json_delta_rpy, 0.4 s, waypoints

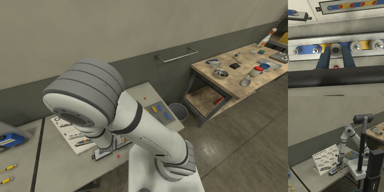R 198 326 927, 25 11 -96, 38 -92 0, 26. Base. Camera 0 144 1635, 64 -5 -77, -8 -100 0

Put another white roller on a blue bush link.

{"arm": {"position": {"x": 0.0, "y": -0.1, "z": -11.3}, "grip": 0.18}, "base": {"forward": -0.1, "left": 0.0, "turn_left": 0.0}}
